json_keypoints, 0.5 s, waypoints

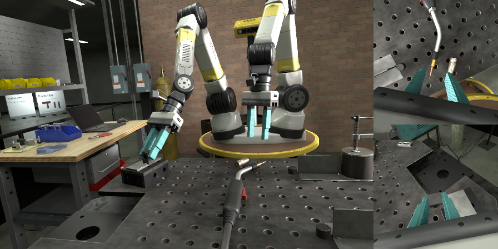R 594 -341 102, 63 -32 -71, -45 -89 0, 28. L 438 -10 115, 11 -8 -99, -62 -79 0, 44. Camera 1253 -50 321, -95 -23 -19, -22 97 -8
{"right": {"points": [518.1, -302.6, 186.9, 604.9, -319.2, 102.2, 583.1, -362.4, 102.1]}, "left": {"points": [425.4, 0.4, 233.9, 418.2, -35.0, 115.0, 457.9, 15.7, 115.0]}}

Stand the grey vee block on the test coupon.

{"right": {"points": [469.7, -343.0, 180.9, 551.3, -367.0, 95.6, 543.4, -385.6, 95.7]}, "left": {"points": [425.6, 0.4, 233.9, 418.5, -35.0, 115.0, 458.1, 15.7, 114.9]}}
